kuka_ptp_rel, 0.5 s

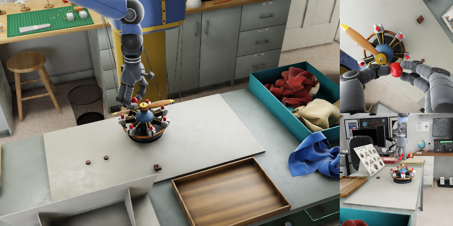R joints 117 41 -125 115 -69 7 -149, 710 -263 180, 5 -6 -100, 64 -77 8, 18, tips 0 -23 158, 15 18 161, -15 18 160. Torso joints 730. Base. Camera 1808 -508 1014, -74 26 -62, 35 94 -1

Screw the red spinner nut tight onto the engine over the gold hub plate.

PTP_REL {A1 -0.04, A2 -2.45, A3 0.59, A4 2.72, A5 1.23, A6 -1.15, A7 -5.66}
GRIP(3.6)
